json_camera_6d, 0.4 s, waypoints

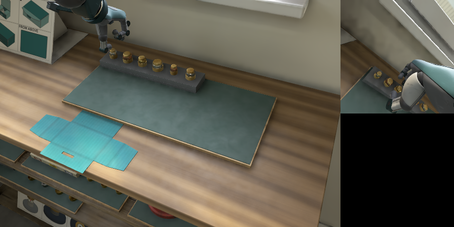R -145 -183 868, 5 70 71, 55 -62 57, 24, tips 16 20 106, 16 74 108, 6 43 73. Camera 584, -5 -70 -71
{"arm": {"position": [-0.145, -0.183, 0.868], "rotation": [-0.836, -0.359, 0.416, 0.547, -0.616, 0.567], "gripper": 0.024, "thumb": [0.016, 0.020, 0.106], "index": [0.016, 0.074, 0.108], "middle": [0.006, 0.043, 0.073]}}

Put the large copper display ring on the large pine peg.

{"arm": {"position": [-0.172, -0.176, 0.816], "rotation": [-0.835, -0.357, 0.418, 0.547, -0.610, 0.573], "gripper": 0.024, "thumb": [0.016, 0.020, 0.107], "index": [0.016, 0.074, 0.108], "middle": [0.006, 0.044, 0.073]}}
